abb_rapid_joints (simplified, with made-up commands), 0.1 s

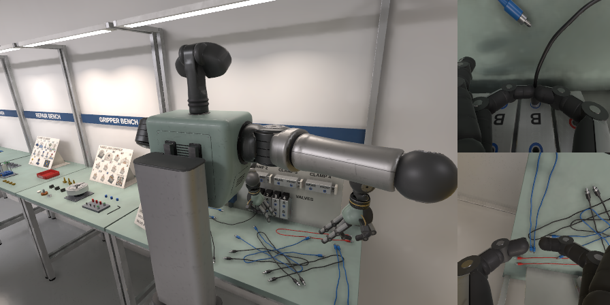R joints 86 114 -101 136 -73 -10 0, 239 -468 220, 8 3 -100, -35 94 0, 11, tips 0 -15 129, 23 102 130, 0 13 130, -23 102 130. L joints 61 12 -91 80 -68 -38 53, 516 3 55, 24 -2 -97, 13 99 1, 0, tips 0 9 128, 23 -78 145, 0 -5 130, -23 -88 141. Torso joints 923. Base. Camera -594 -458 793, 83 47 -31, 48 -88 -5
T_ROB_R: MoveAbsJ [85.6,113.8,-101.2,135.8,-73.1,-9.8,-0.2], v10, fine, tool0;
T_ROB_R: g_MoveTo 10.8;
T_ROB_R: Set_thumb [0.0,-15.0,128.6];
T_ROB_R: Set_index [23.0,102.0,129.8];
T_ROB_R: Set_middle [0.0,13.5,130.4];
T_ROB_R: Set_ring [-23.0,102.1,129.7];
T_ROB_L: MoveAbsJ [61.1,12.3,-91.4,79.6,-68.2,-37.8,52.6], v10, fine, tool0;
T_ROB_L: g_MoveTo 0.0;
T_ROB_L: Set_thumb [0.0,8.7,128.2];
T_ROB_L: Set_index [23.0,-77.5,145.4];
T_ROB_L: Set_middle [0.0,-5.5,130.4];
T_ROB_L: Set_ring [-23.0,-88.2,140.6];
Set_torso [923.2];
Set_base [0.0,0.0,0.0];

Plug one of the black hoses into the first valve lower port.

T_ROB_R: MoveAbsJ [85.7,113.2,-101.3,135.4,-73.1,-9.7,-0.1], v30, fine, tool0;
T_ROB_R: g_MoveTo 11.4;
T_ROB_R: Set_thumb [0.0,-14.7,128.5];
T_ROB_R: Set_index [23.0,103.5,129.2];
T_ROB_R: Set_middle [0.0,13.2,129.9];
T_ROB_R: Set_ring [-23.0,103.5,129.1];
T_ROB_L: MoveAbsJ [61.9,11.4,-91.1,76.7,-66.9,-36.9,50.4], v150, fine, tool0;
T_ROB_L: Set_thumb [0.0,-3.0,120.8];
T_ROB_L: Set_index [23.0,-77.4,145.5];
T_ROB_L: Set_middle [0.0,13.3,116.4];
T_ROB_L: Set_ring [-23.0,-89.1,139.9];
